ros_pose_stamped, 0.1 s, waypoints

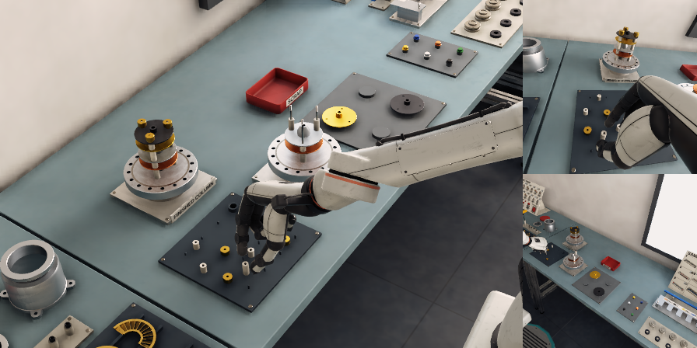R 559 175 51, 21 36 -91, 86 -51 0, 14, tips 22 40 176, 22 89 178, 9 62 105, -14 57 93, -30 56 84. Base. Camera 3 968 1079, 41 -63 -66, -86 -51 -5
pose: {position: {x: 0.5588, y: 0.1749, z: 0.0513}, orientation: {x: -0.847, y: -0.486, z: -0.186, w: 0.107}}
gripper: {position: 0.0144}
thumb: {thumb_x: 0.0218, thumb_y: 0.0395, thumb_z: 0.1762}
index: {index_x: 0.0222, index_y: 0.0885, index_z: 0.1777}
middle: {middle_x: 0.0088, middle_y: 0.0619, middle_z: 0.1049}
ring: {ring_x: -0.0137, ring_y: 0.0569, ring_z: 0.0934}
little: {little_x: -0.0304, little_y: 0.0557, little_z: 0.0842}
base: {forward: 0.0000, left: 0.0000, turn_left: 0.000}

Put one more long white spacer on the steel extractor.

pose: {position: {x: 0.5588, y: 0.1749, z: 0.0513}, orientation: {x: -0.845, y: -0.490, z: -0.185, w: 0.108}}
gripper: {position: 0.0122}
thumb: {thumb_x: 0.0212, thumb_y: 0.0415, thumb_z: 0.1770}
index: {index_x: 0.0220, index_y: 0.0886, index_z: 0.1780}
middle: {middle_x: 0.0083, middle_y: 0.0621, middle_z: 0.1060}
ring: {ring_x: -0.0137, ring_y: 0.0567, ring_z: 0.0944}
little: {little_x: -0.0303, little_y: 0.0558, little_z: 0.0850}
base: {forward: 0.0001, left: 0.0001, turn_left: 0.000}
